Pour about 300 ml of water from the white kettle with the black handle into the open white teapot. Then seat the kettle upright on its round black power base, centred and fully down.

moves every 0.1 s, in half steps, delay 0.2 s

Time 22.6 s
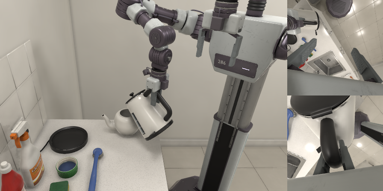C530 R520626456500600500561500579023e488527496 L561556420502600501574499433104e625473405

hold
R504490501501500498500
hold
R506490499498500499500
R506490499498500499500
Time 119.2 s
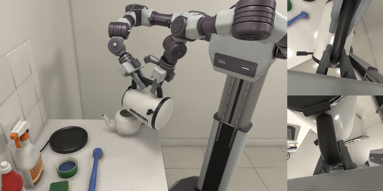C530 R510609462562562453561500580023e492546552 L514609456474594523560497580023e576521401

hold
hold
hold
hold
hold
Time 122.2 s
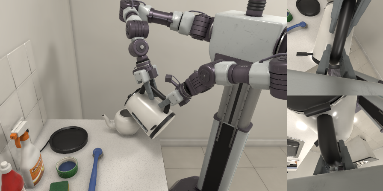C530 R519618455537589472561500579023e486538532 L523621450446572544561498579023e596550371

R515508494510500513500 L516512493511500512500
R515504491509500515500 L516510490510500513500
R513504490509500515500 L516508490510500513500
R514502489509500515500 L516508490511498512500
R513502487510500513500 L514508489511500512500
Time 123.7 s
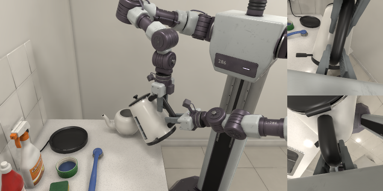C530 R527628445506600496561500579023e489530487 L530632441427537558562498579023e625583362

R509512486510500513500e525502438 L503518490510498510500
R507510488508500512500e530504442 L502518491508498509500
R504508488508500512500e529502446 L502516491506500508500
R504508488507500511500e526504452 L502514491506500508500
R503506490507500511500e525504456 L502514494505500507500
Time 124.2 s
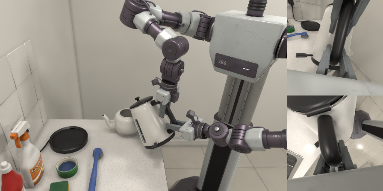C530 R528632442496600504561499579023e495531472 L531637437424524561562498578023e631591364

R503506493505500509500e516506467 L501512496505500507500
R504504495e516506474 L501508498503500505500
R503500497503500505500e508502484 L502504501
Re511498486 L500502503502500501500
L499500504502500501500
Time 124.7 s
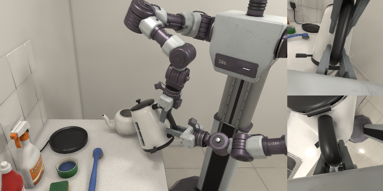C530 R528635439489599509561500579023e499533463 L531640435423517562562498578023e633595366

hold
hold
hold
hold
hold
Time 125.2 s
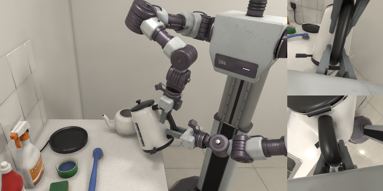C530 R528636439488599510561500579023e500533462 L531641434423516562562498578023e633596367

hold
hold
hold
hold
hold
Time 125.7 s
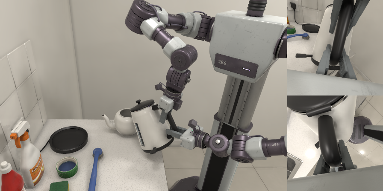C530 R528636439488599510561500579023e500533462 L531641434423516562562498578023e633596367

hold
hold
hold
hold
hold
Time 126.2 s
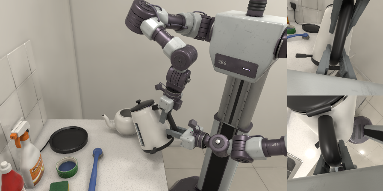C530 R528636439488599510561500579023e500533462 L531641434423516562562498578023e633596367

hold
hold
hold
hold
hold
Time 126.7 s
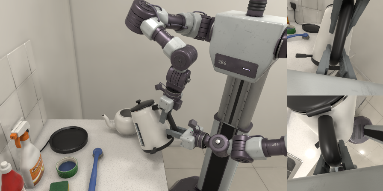C530 R528636439488599510561500579023e500533462 L531641434423516562562498578023e633596367

hold
hold
hold
hold
hold
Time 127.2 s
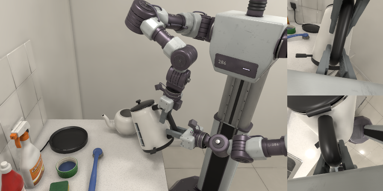C530 R528636439488599510561500579023e500533462 L531641434423516562562498578023e633596367

hold
hold
hold
hold
hold
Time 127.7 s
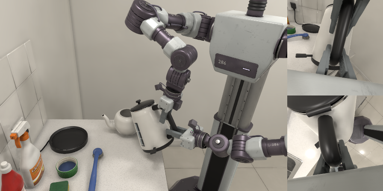C530 R528636439488599510561500579023e500533462 L531641434423516562562498578023e633596367

hold
hold
hold
R503494500 L502500504
R503498500 L502504504
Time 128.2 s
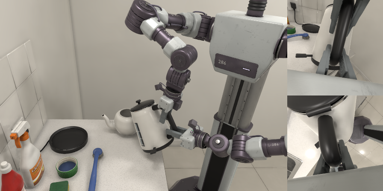C530 R528636439488599510561500579023e500533462 L531641434423516562562498578023e633596367

R504502501 L502508504
R504502501 L501508506
R503502503 L501508506
R503500503 L501506506
R503498503 L501504506
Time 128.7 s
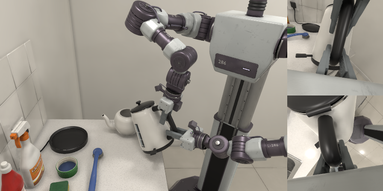C530 R528638439488599510561500579023e500534462 L531643434423516562562498578023e633597367

R502496501 L500504503
R502496501
R503496503 L499502504
R503496503 L501502506
R503496503 L501502506
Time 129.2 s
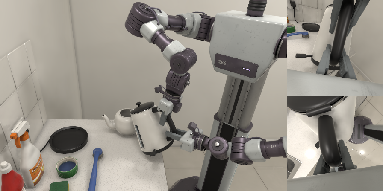C530 R528639439488599510561500579023e500536461 L531644434423516562562498578023e633598368

R504496501 L500502503
R504496501 L500502503
R504490501 L500498503
hold
hold
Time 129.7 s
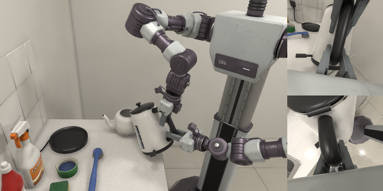C530 R528640439487599510561500579023e500536461 L531645434423515562562498578023e633599368

hold
L502498504
hold
hold
R503492500 L500502503
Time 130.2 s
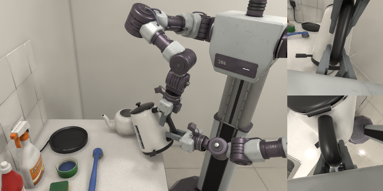C530 R528640439488599510561500579023e500536461 L531645434423516562562498578023e633598368

R503494500 L499504504
R502496501
L501504506
hold
hold
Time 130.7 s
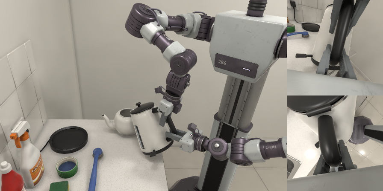C530 R528640439488599510561500579023e500536461 L531645434423515562562498578023e633599368

hold
hold
hold
hold
hold
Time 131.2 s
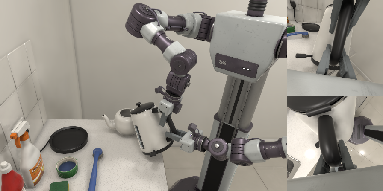C530 R528640439487599510561500579023e500536461 L531645434423515562562498578023e633599369

R502490501
hold
hold
R503492503 L502504504
R503490503
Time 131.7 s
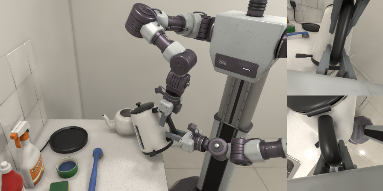C530 R528640439488599510561500579023e500536461 L531645435423515562562498578023e633599369

hold
hold
R503490503502500501500
hold
R502498501500500500515
